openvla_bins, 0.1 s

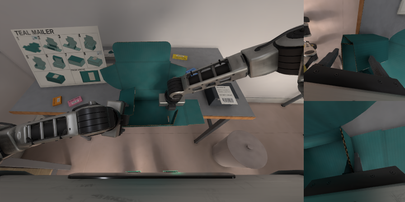R 86 30 589, 0 37 93, 100 -2 1, 2. L -116 68 460, 7 12 99, 13 -99 11, 92. Base. Head 0 56. Camera 522, 0 -56 -83

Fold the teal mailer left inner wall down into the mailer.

128 128 128 128 128 128 0 129 126 128 130 128 128 196 128 128 128 128 128
